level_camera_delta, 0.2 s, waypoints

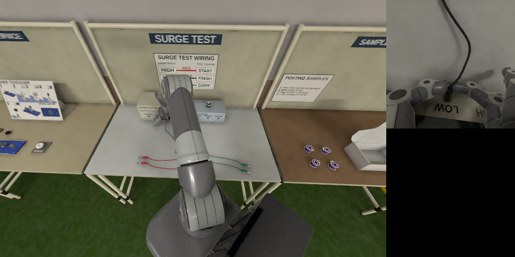R -186 857 800, -2 98 18, -99 0 -12, 7, tips 0 -18 157, 30 108 169, 0 13 160, -30 108 169. Base. Head -45 50. Camera 895, 0 77 64, 100 0 0

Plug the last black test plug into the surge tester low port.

R498482485499500500520t500491501i500514490m500513500r500516488 B500500500 E500500
